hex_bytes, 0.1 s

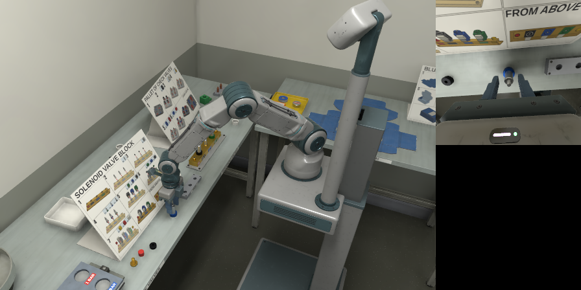R -162 1100 1062, 0 100 0, 40 0 92, 42. Base. Camera 1148, 1 60 80, 100 -1 0

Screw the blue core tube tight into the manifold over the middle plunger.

7FF8068758008008009EB800800800
